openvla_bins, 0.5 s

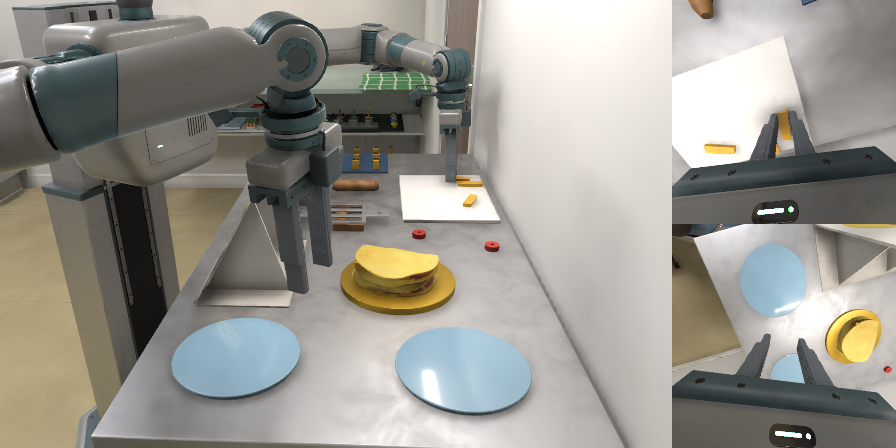R -31 54 686, 7 87 49, 46 -47 76, 50. L 279 -119 1371, 7 92 39, 23 -40 89, 23. Camera 478, -2 -91 -41

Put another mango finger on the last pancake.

128 128 128 128 128 128 100 128 128 128 128 128 128 29
